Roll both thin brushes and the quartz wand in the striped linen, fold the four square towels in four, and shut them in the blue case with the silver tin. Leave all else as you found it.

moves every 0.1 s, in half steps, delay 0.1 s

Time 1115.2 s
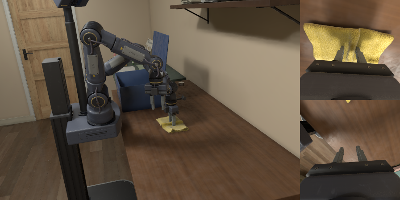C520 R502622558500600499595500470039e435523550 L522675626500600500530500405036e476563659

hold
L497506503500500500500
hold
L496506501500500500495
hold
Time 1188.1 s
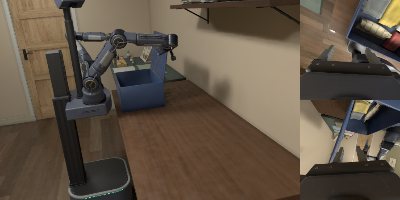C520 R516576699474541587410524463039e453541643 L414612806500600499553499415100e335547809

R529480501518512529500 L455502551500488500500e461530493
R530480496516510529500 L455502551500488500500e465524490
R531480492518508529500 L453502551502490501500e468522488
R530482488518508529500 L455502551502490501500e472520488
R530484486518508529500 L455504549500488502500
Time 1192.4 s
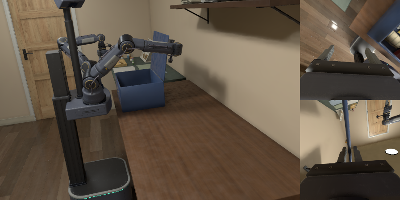C520 R526565720480500598404483480021e462550647 L392614832500600500568500427100e319559804

hold
R497498497500500498500
R495498495
R491496496501502496497
R489496497501502496500
R486496495501500496504
R486496495500500494500
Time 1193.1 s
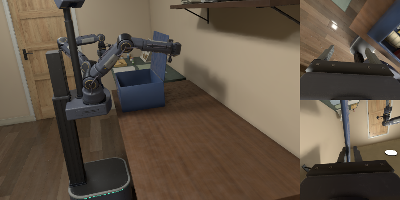C520 R524565719481500598403486481019e461548646 L392614832500600500568500427100e319559804

R486496495500500494500
R486496495500500494500
R486496495501500496500
R484496494502500493500
R484496494502498493503
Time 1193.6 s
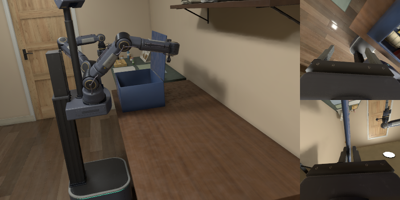C520 R522564719481501598402490481016e458546645 L392614832500600500568500427100e319559804

R486498495
R486498495501500496500
R484498496500500494500
R486498495500500494495
R486498495501500496500
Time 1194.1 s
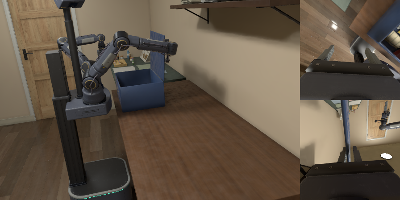C520 R518564718481501598402496481019e456544643 L392614831500600500568500427100e319559804

R486498495503500495500
R484498496503500495505
R484498496500500494500
R486498495500500494500
R486498495
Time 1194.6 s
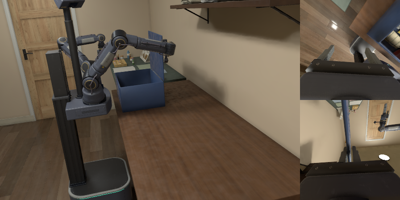C520 R515564717481500598402501481014e453542642 L392614831500600500568500427100e319559804

R486498495501500496500
R488498495501500496500
R493498496
hold
hold
R493498496501498496500
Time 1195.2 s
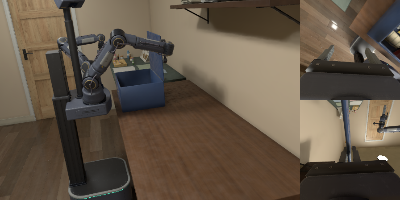C520 R513564717481500598402503481014e452540641 L392614832500600500568500427100e319559804

R486500495
R480500495502500493500
R476500494503500489500
R469500493503498487500
R465502490502498485500
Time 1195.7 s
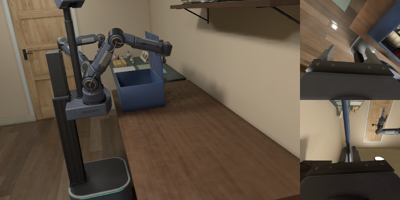C520 R509564716480500598402510481014e449539640 L392614832500600500568500427100e319559804

R463504491504498484500
R463504491504500484500
R463506491502500485500
R463506491502500483500
R463508491504498483500
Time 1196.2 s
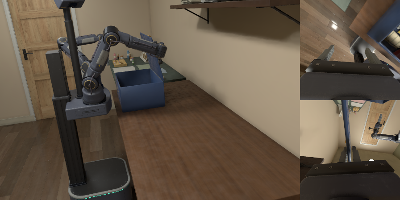C520 R500566714480500598405524481014e443535637 L392614831500600500568500427100e319559804

R463508491504498484500
R463510491504498484500
R465510490502500485500
R465512490502500485500
R465512490502500485500
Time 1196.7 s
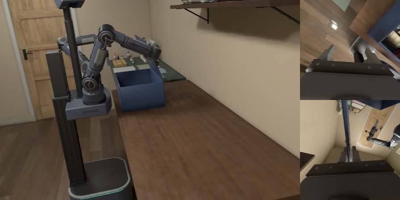C520 R491568712480500598409538482014e437532635 L392614832500600500568500427100e319559804

R465514490504498483500
R465514492504498483500
R467516492502500485500
R467516492502500485500
R467518492504500484500
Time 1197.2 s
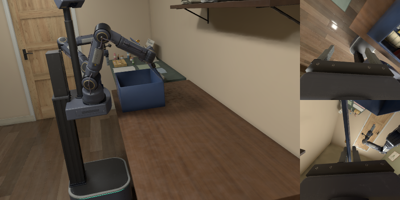C520 R483572711480500598416551483014e432530634 L392614831500600500568500427100e319559804

R469518491504498483500
R469520491502498483500
R469520491502500485500
R469522493504500484500
R471522493504500484500
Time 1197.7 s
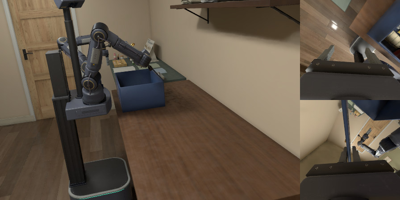C520 R475578709480500598424563485014e428529633 L392614831500600500568500427100e319559804

R473524492502498485500
R473524492502500485500
R473524492502500485500
R473524492502500485500
R476526494504498484500
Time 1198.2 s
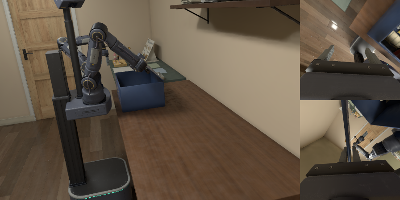C520 R468584707480500598434574486014e427529632 L392614831500600500568500427100e319559804

R476528494504498483500
R476528494502500483500
R478528493502500485500
R478528495504500484500
R480530495504500484500
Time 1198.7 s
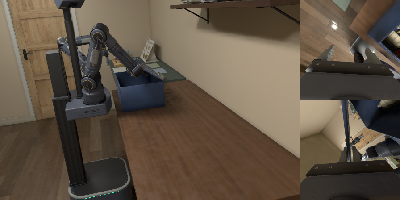C520 R462591706480500598445583489014e428530631 L392614831501600500568500427100e319559804

R480530495502500485500
R480530495502500485500
R482530494502500485500
R483532496502498485500
R484532496502500483500
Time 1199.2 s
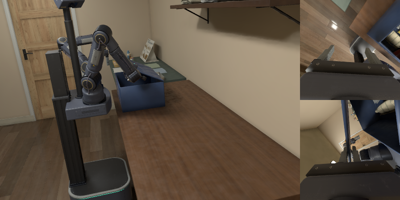C520 R457600705480500598458590491014e432532629 L392614831501600500568500427100e319559804

R484534496504500483500e525514500
R486534495504500484500
R487532497502498485500
R489528497503500487500
R491524496501500489500
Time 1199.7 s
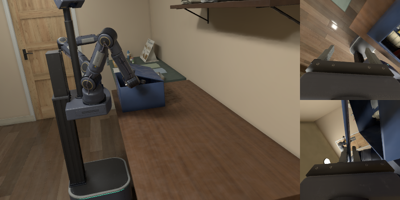C520 R454608705480500598471596494014e439537628 L392614831501600500568500427100e319559804

R493518498502500491500
R496512499500500494500
R498506499
hold
hold
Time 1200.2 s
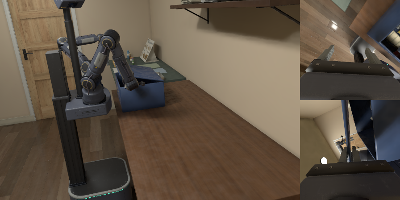C520 R452612704480500598477597495014e442539627 L392614831500600500568500427100e319559804

hold
hold
hold
R500500500
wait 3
R500500498498500499504
R500502498495498497500
R498502499493498498500
